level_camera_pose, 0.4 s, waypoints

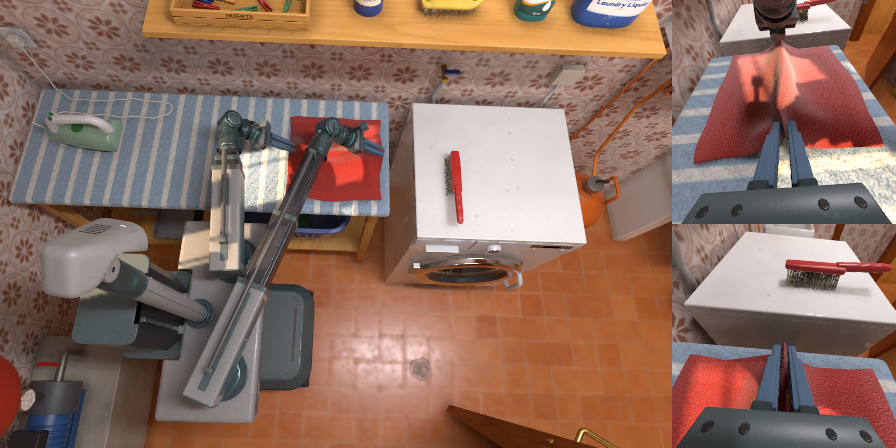R 193 1340 737, 79 61 -1, -2 1 -100, 9. L -126 1337 749, 80 60 -3, -4 0 -100, 10. Camera 1400, 2 95 33, 100 -2 0
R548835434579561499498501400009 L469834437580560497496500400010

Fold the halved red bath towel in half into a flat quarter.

R548833434579561499498501400005 L469832437580560498497500400006
